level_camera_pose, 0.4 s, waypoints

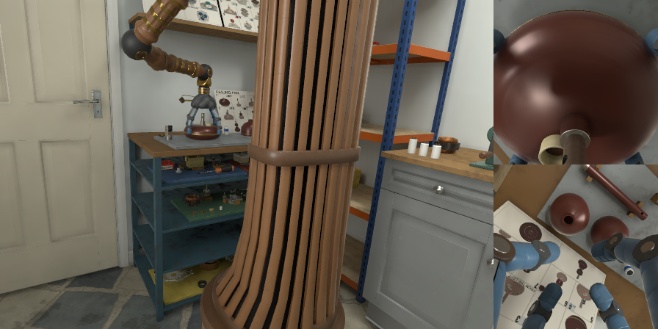R 131 -66 1866, 0 100 0, -89 0 -46, 54, tips 0 -37 178, 37 0 179, 0 37 179, -37 0 179. L -214 209 1557, 0 100 0, -85 0 52, 186, tips 0 105 180, 105 -1 179, -1 -101 179, -100 1 179. Base. Camera 1123, 1 24 97, 100 -6 0
R533483717500600500411500454054t500500500i500500500m500500500r500500500 L446552639500600500415500552186t500500500i500500500m500500500r500500500 B500500500

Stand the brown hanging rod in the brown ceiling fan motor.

R533483716500600500411500454054 L446552639501600500422501562171t500489503i483503504m503517503r517498503
